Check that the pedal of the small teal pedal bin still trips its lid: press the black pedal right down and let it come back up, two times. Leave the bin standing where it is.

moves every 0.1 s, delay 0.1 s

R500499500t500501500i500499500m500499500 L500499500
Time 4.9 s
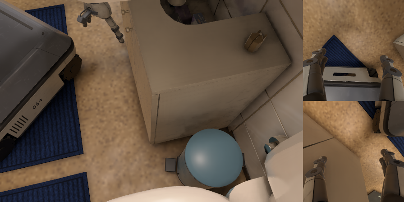C567 R465673392501600500415500552126t500425646i512574647m488574647e446596385 L418683470500600500585500448126t500575645i512426647m488426647e400609458

R500503494500502499500t500509500i500491500m500491500
R500510483501505498500t500512500i500488500m500488500
R501516469502509496500t500511500i500489500m500489500
R502519457503512494500t500508499i500490499m500490499
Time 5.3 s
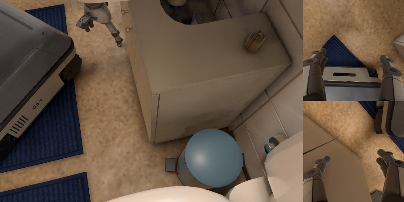C567 R465677386503600502418502558109t500436646i512562647m488562647e446599379 L418683470500600500585500448126t500575645i512426647m488426647e400609458

R503518449503513493500t500507500i500489500m500489500
R505514445503514493500t500506500i500489500m500489500
R507508444503514493500t500506500i500488500m500488500
R508504444503514493500t500507500i500489500m500489500
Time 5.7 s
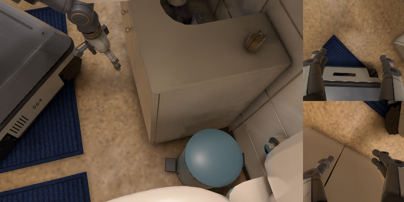C567 R468684364513599506431505572089t500444646i512550647m488550647e443605361 L418683470500600500585500448126t500575645i512426647m488426647e400609458

R509500444502514493500t500508500i500489500m500489500
R511496444502514493500t500508500i500488500m500488500
R513493444502514494500t500508500i500488500m500488500
R514491445502514494500t500509500i500488500m500488500
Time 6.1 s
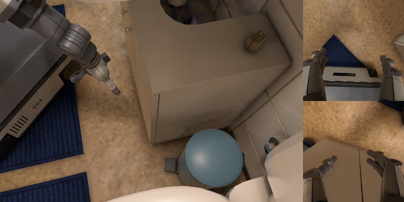C567 R472683345522597507445506583069t500452646i512538647m488538647e442606347 L418683470500600500585500448126t500575645i512426647m488426647e400609458

R515490445502514493500t500509500i500488500m500488500
R516488446503515493500t500509500i500488500m500488500
R518487447503515493500t500512500i500487500m500487500
R519486448502515493500t500512500i500487500m500487500
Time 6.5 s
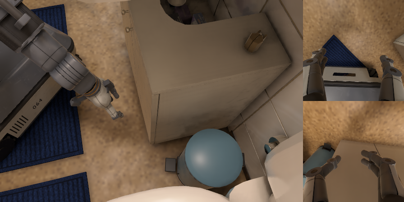C567 R479679322532595506464506593045t500462646i512524647m488524647e444605330 L418683469500600500585500448126t500575645i512426647m488426647e400609458

R521486449502515493500t500512500i500489500m500489500
R522486450503515493500t500513500i500494500m500494500
R525486451503516493500t500513500i500496500m500496500
R527487452503516492500t500513500
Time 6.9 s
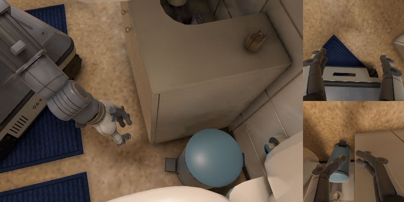C567 R490673299543590502488503599016t500479646i512513647m488513647e449603310 L418683469500600500585500448126t500575645i512426647m488426647e400609458

R525490459503514493500t500507497i500493497m500493497
R520493470502511495500t500504499i500499499m500499499
R512495483501507497500t500502500
R505497494500503498500
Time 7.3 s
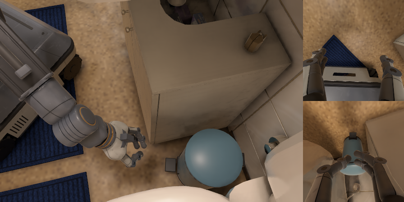C567 R499670286549587498504500600006t500487645i512510646m488510646e454603301 L418683469500600500585500448126t500575645i512426647m488426647e400609458

hold
Ri500501501m500501501
hold
hold
hold
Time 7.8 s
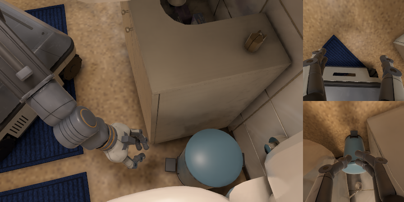C567 R500670286550587498504500600007t500488646i512512647m488512647e453603301 L418683469500600500585500448126t500575645i512426647m488426647e400609458

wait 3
R499502500e500503501 L500503500e500504500
R499508500e500510501 L500509500e500510500
R500516500e500518501 L500517500e500518500
R500522500e500523500 L499522500e500523500
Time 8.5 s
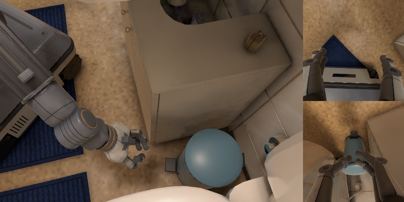C567 R499674286550587498504500600007t500488646i512512647m488512647e453607301 L418687469500600500585500448126t500575645i512426647m488426647e400613458

R500526500e500527500 L499526500e500527500
R500528501e500528500 L500528500e500529500
R500524500e500525501 L500525500e500526500
R500518500e500520501 L500519500e500520500
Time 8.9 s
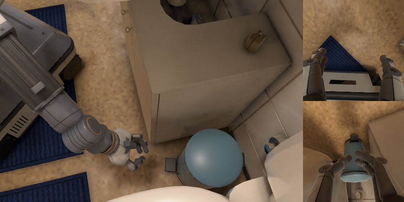C567 R500685286550587498504500600007t500488646i512512647m488512647e454618301 L418698469500600500585500448126t500575645i512426647m488426647e400624458

R499517500e500518500 L500518500e500519500
R500519500e500520501 L500519500e500521500
R500518500e500520500 L500519500e500520500
R500519500e500521500 L500520500e500521500
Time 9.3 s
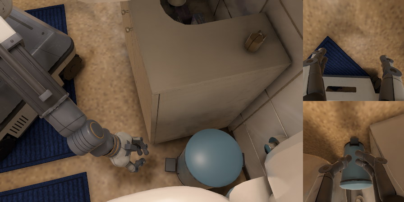C567 R500693286550587498504500600007t500488646i512512647m488512647e454626301 L418706469500600500585500448126t500575645i512426647m488426647e400632458

R499521500e500523500 L500522500e500523500
R500523500e500524500 L500523500e500524500
R500521500e500523500 L500521500e500522500
R500518500e500520501 L499518500e499520500
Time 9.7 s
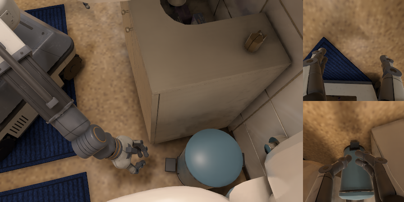C567 R500703286550587498504500600007t500488646i512512647m488512647e453636301 L418715469500600500585500448126t500575645i512426647m488426647e400641458

R500513500e499515501 L499513500e499515500
L500506500
hold
hold
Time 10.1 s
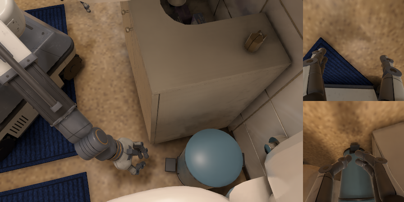C567 R500706286550587498504500600007t500488646i512512647m488512647e453639301 L418719469500600500585500448126t500575645i512426647m488426647e400645458

hold
hold
R510506499500501500500t500503500i500497500m500497500
R520512499t500505500i500494500m500494500
R529518498t500505500
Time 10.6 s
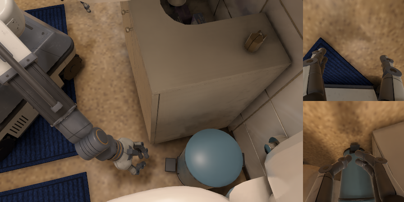C567 R502708286550587498505500600004t500489646i512511647m488511647e457642301 L418719469500600500585500448126t500575645i512426647m488426647e400645458

R532521498t500505500i500494500m500494500
R533525499500501500500t500507497i500494497m500494497
R532527500t500517491i500487493m500487493
R529530500t500524486i500481490m500481490
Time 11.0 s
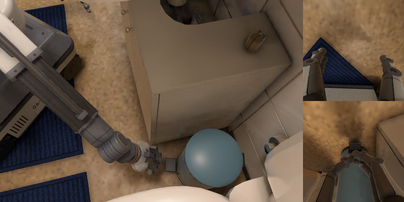C567 R515717286550587497506500600000t500495645i512504646m488504646e470652300 L418719469500600500585500448126t500575645i512426647m488426647e400645458

R525531501t500526484i500480489m500480489
R516526502500501499500t500523484
R509520502t500522485
R503514501
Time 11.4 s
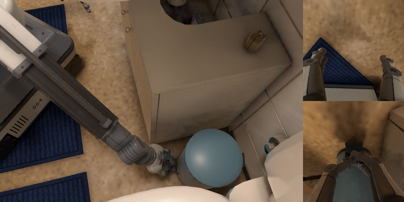C567 R524728286550587497506500600000t500499643i512502645m488502645e476661299 L418719469500600500585500448126t500575645i512426647m488426647e400645458

R500512500
R499510500
R500508500
R500509500
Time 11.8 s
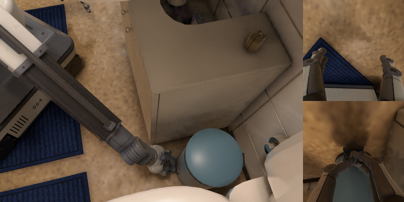C567 R525734287550586497507500600000t500500643i512501644m488501645e477666299 L418719469500600500585500448126t500575645i512426647m488426647e400645458

R500509500
R500509500
R499508500
R499508500
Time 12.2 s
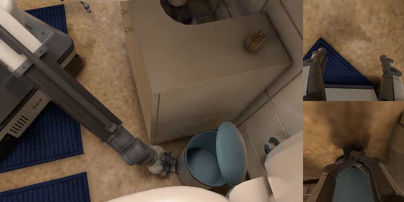C567 R525737287550586497507500600000t500500643i512501644m488501645e478669299 L418719469500600500585500448126t500575645i512426647m488426647e400645458

R499506500
R500505500
hold
hold
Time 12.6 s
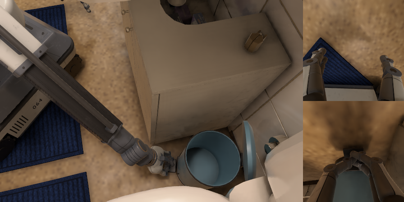C567 R525739287550586497507500600000t500500643i512500643m488501645e478670299 L418719469500600500585500448126t500575645i512426647m488426647e400645458

hold
R499499499
R499494499
R500489499
R500487500
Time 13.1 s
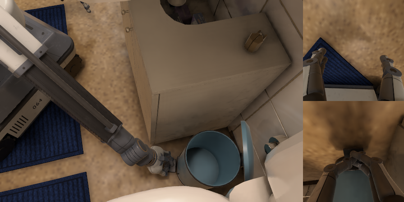C567 R524737286550586497507500600000t500500642i512500644m488501645e477668299 L418719469500600500585500448126t500575645i512426647m488426647e400645458

R500487500
R500486500
R501486500
R500489500
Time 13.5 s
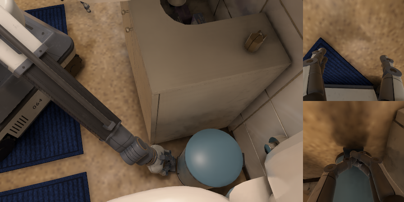C567 R524732286550586497507500600000t500500642i512500644m488501645e477664300 L418719469500600500585500448126t500575645i512426647m488426647e400645458

hold
R500499500
R500506500
R500510500
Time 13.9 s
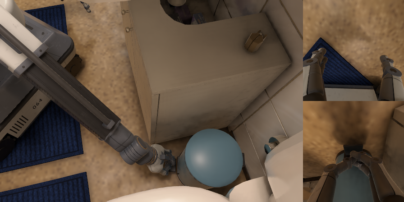C567 R525732287550586497507500600000t500500642i512500644m488501645e477664300 L418719469500600500585500448126t500575645i512426647m488426647e400645458

R500511500
R500508500
R499509500
R499509500
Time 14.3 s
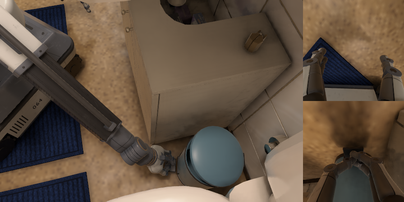C567 R525735287550586497507500600000t500500642i512500644m488501645e477667299 L418719469500600500585500448126t500575645i512426647m488426647e400645458

R500509500
R500509500
R500508500
R499507500
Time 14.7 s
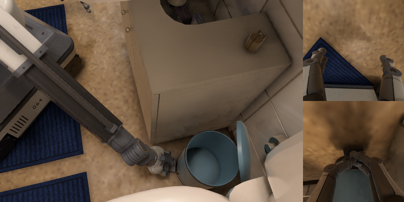C567 R525739286550586497507500600000t500500642i512500643m488501645e478670299 L418719469500600500585500448126t500575645i512426647m488426647e400645458

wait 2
Ri500484492
hold
R500503500
R500499500
R500494500
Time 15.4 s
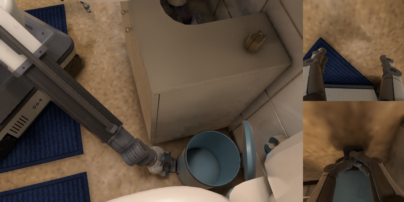C567 R525739286550586497507500600000t500500642i512499643m488501645e478670299 L418719469500600500585500448126t500575645i512426647m488426647e400645458

R500490500500500500500
R500487500t500519487i500485491m500483491
R500486500
R500485500
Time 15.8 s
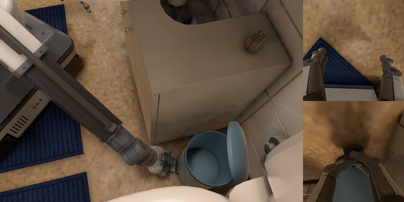C567 R524736286550587497507500600000t500500642i512499644m488501645e477667299 L418719469500600500585500448126t500575645i512426647m488426647e400645458

R498482500t500519488i500486492m500484491
R494478499t500517489i500487493m500485492
R484471499t500499502i500505503m500504502
R473466498t500460510i500539509m500540508
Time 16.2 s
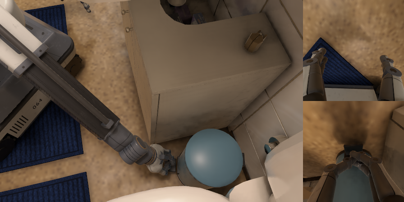C567 R523729286550586497507500600000t500500643i512500644m488501645e476661300 L418719469500600500585500448126t500575645i512426647m488426647e400645458

R465466498t500434505i500562505m500564504
R460469497t500432500i500562501
R458473497i500544494m500543493
R458476497t500480494i500523494
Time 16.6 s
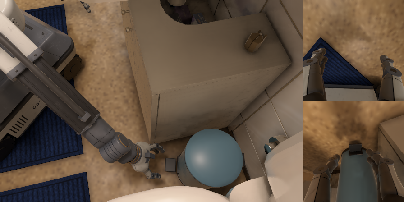C567 R508715285550586497507500600103t500437650i512558652m488558651e459646300 L418719469500600500585500448126t500575645i512426647m488426647e400645458

R464481497t500492497i500511496
R471485498
R483491499t500499500m500502500
hold
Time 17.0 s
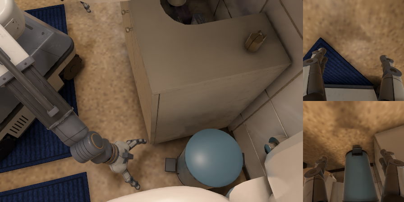C567 R495708284550586497507500600126t500425646i512573647m488573646e450641300 L418719469500600500585500448126t500575645i512426647m488426647e400645458

hold
hold
hold
hold
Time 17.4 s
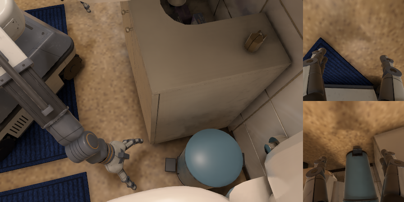C567 R494708283550587497507500600126t500425646i512574646m488574647e448640300 L418719469500600500585500448126t500575645i512426647m488426647e400645458

hold
hold
hold
hold
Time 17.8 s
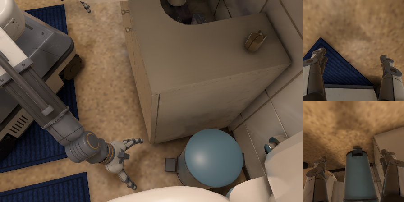C567 R494708283550587497507500600126t500425646i512574646m488574647e448640300 L418719469500600500585500448126t500575645i512426647m488426647e400645458

done
